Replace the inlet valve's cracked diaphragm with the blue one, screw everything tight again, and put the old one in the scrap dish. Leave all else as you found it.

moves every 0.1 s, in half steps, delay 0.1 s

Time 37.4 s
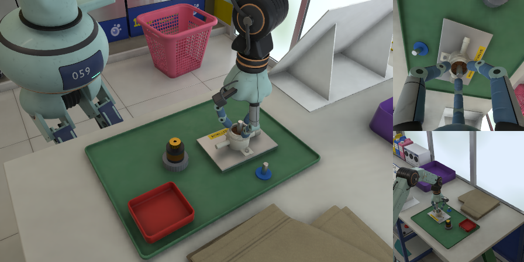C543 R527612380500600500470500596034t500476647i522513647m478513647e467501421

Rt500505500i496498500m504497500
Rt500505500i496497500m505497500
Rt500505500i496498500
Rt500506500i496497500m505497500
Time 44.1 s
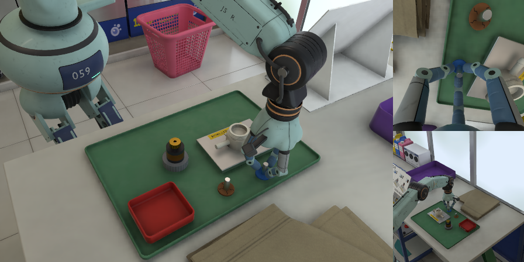C543 R540622359500600500470500596017t500484647i515509646m486508647e474532410

Rt500505500i496498500m505497500
Rt500505500i496498500m505497499
Rt500505500i500500499m501499499
R500502500t500503498i495497497m506496496
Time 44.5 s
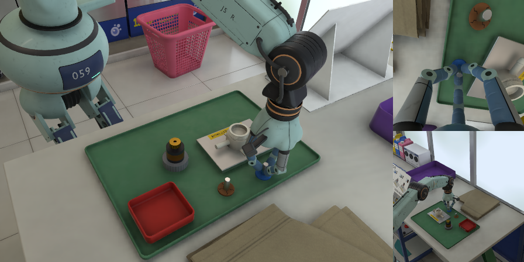C543 R540622359500600500470500595009t500489647i512507647m490506648e474532410

Rt500507495i489494494m512493493
Rt500510493i485491491m516491490
Ri486492492m515492491
Rt500509495
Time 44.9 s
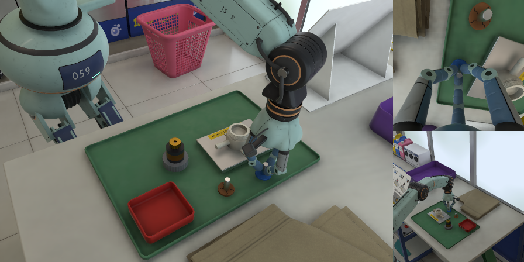C543 R540622359500600500470500595007t500490646i512506646m491505647e474532410

hold
hold
R500480500499500499500
R499458501497500497500
R493436510494500494500
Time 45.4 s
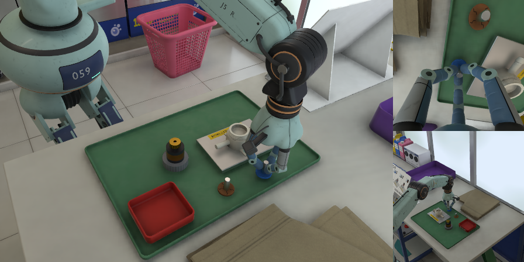C543 R540619359501600499470501596007t500490646i512506646m491505646e474530410

R487426521496500493500
R471432545496500493500
R457448568494500491500
R454472576494500491500
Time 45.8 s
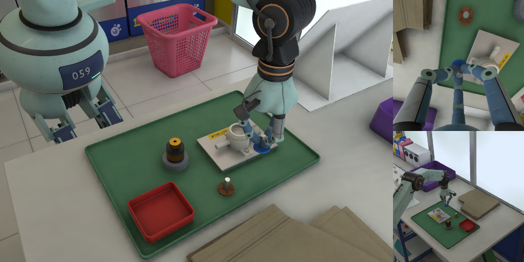C543 R535605366507600495471507595007t500490646i512506646m491505646e469510416

R456498572496500493500
R467514552497500494500
R479518532496500496500
R489512517497500497500
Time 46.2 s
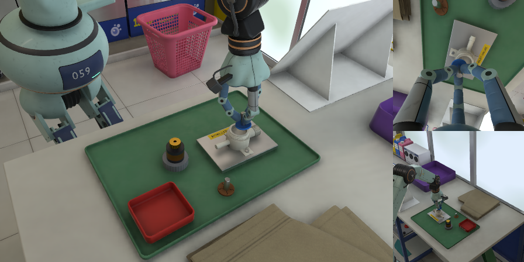C543 R527604380513599491471512595007t500490646i512506646m491505646e461492425

hold
hold
hold
R500504500
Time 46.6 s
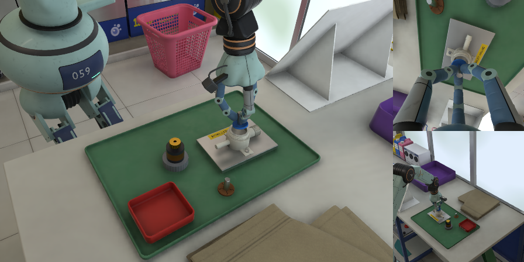C543 R526605381514599490471514595007t500490646i512506646m491505646e460490426

R501508499i485494492m514493492
R503510497
R501510499
R500510500
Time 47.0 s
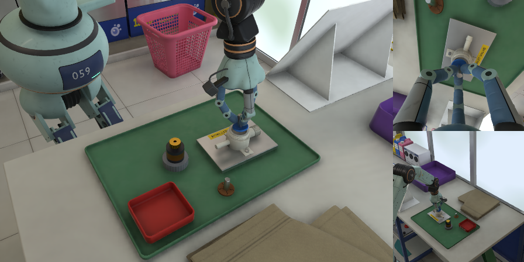C543 R527607381514599490471513595007t500490646i511507646m491505647e461491425

R499508501
R499506501501500501500
R497504503503500503500
R499504501504500507500
